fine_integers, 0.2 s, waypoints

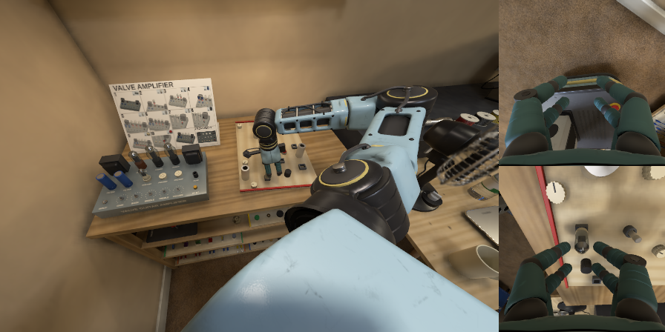R 314 -418 892, -14 -16 -98, 75 -66 0, 31, tips 18 -23 131, 19 24 131, -19 23 131, -19 -24 131. L 51 316 418, -10 0 -99, 98 -17 -10, 40, tips 19 28 131, 19 -28 131, -19 -28 131, -19 27 131. Base. Head -47 50. Camera 104 -57 1399, 44 -47 -77, -73 -68 0
31354,-41779,89154,27713,12476,-2933,3113,1843,-2349,13136,1857,2384,13120,-1857,2322,13132,-1857,-2352,13085,5071,31574,41803,-23534,-19772,1178,4016,1857,2805,13129,1857,-2831,13130,-1857,-2757,13138,-1857,2746,13142,0,0,0,-8216,8743

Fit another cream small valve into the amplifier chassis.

31338,-41799,88843,27705,12480,-2903,3137,1850,-2323,13139,1857,2329,13115,-1857,2309,13119,-1857,-2373,13115,5060,31580,41800,-23535,-19772,1189,4007,1857,2819,13131,1857,-2786,13161,-1857,-2809,13163,-1857,2803,13165,0,0,0,-8216,8743
